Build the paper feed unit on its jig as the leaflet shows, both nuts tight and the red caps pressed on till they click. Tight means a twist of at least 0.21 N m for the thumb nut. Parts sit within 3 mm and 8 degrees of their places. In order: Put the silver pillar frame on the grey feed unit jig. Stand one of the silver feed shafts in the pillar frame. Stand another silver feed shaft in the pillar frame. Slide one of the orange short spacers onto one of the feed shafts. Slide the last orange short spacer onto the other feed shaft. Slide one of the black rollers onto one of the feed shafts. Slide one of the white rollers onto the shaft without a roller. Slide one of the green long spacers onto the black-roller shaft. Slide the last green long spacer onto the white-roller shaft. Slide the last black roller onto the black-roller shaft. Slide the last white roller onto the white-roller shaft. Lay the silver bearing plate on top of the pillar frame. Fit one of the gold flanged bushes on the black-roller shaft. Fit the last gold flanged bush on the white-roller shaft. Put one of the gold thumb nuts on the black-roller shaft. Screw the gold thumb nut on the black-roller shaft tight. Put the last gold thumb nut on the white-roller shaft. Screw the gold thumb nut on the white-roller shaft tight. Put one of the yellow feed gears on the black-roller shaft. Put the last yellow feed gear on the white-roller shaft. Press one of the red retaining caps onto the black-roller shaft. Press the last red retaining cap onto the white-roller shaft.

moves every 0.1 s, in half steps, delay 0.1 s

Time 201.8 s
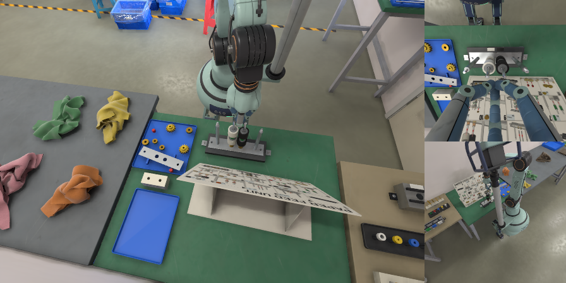C562 R519629336500600500576500435000t500493647i505503648m493503647e507530414

R453492486500502500500t500488500i509504499m492505500
R426496484500504500500t500472501i524513500m476515501
R408502484500506500500t500469500i530517500m474516500
R402512486499506502500t500475500i525515500m476514500
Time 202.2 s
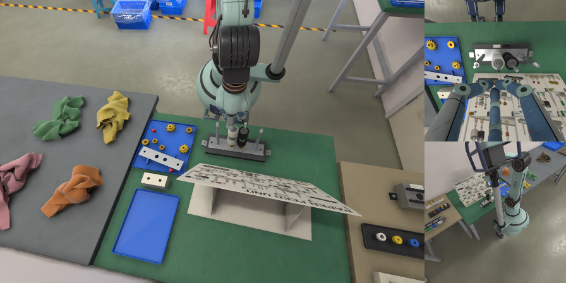C562 R510628333501600500575499434014t500482647i511506646m487507647e510530412

R401526488500508503500
R402540489500508503500
R402550489500508503500
R404554490500508503500
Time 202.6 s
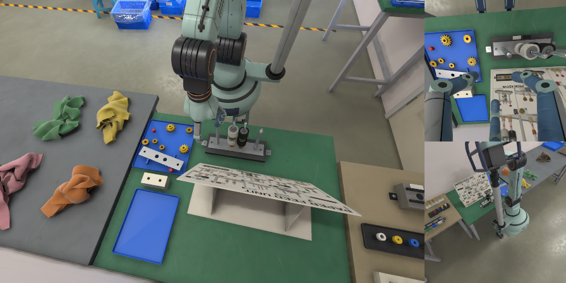C562 R489633331501600500571499430067t500458647i536521647m464521647e512530404

R408558491499508502500
R412562496499508502500
R415562498500508503500
R414562500500508503500
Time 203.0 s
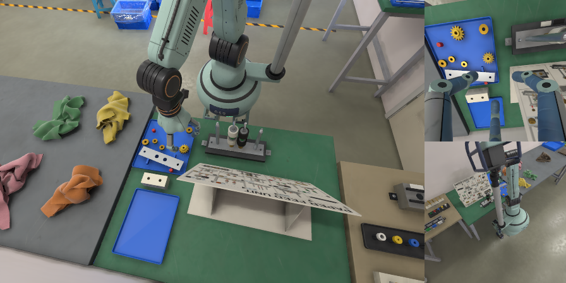C562 R471644329502600500568499426069t500457647i536521647m463521647e506533389

R415562498500508503500
R424556497498506503500
R436548496499504502500
R455536497500504503500
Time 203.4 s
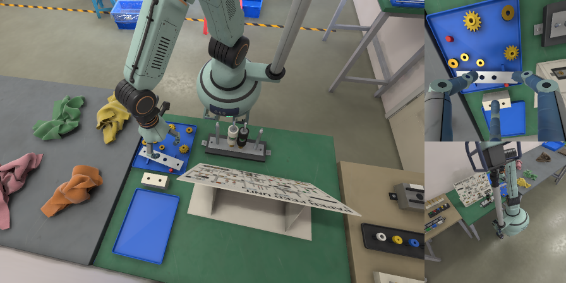C562 R451658329501600500563499422069t500457647i536521647m463521647e494539378

R475526497
R490516497
R496512499
hold
